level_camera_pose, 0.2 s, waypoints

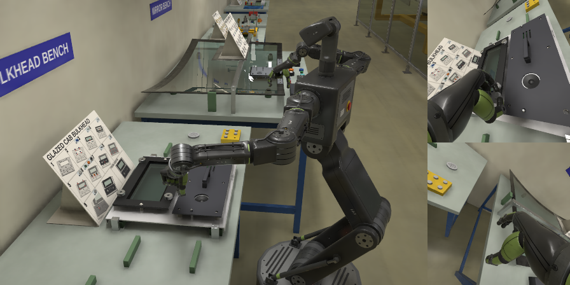R 343 647 2055, 0 100 0, -93 0 37, 81, tips 15 -1 125, 24 94 126, 7 95 125, -10 40 66, -21 40 59. L -124 723 1125, -1 100 4, 36 4 -93, 6, tips 18 -32 106, 18 -60 108, 7 -45 63, -10 -43 55, -22 -42 50. Base. Camera 846, -1 43 90, 100 1 0
R586662764500600500407500537081t500500500i500500500m500500500r500500500l500500500 L469681531499600504536504407006t500500500i500500500m500500500r500500500l500500500 B500500500

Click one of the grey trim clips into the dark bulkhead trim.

Rt500499500 L467687528499600503537504407000t501496498i501507497
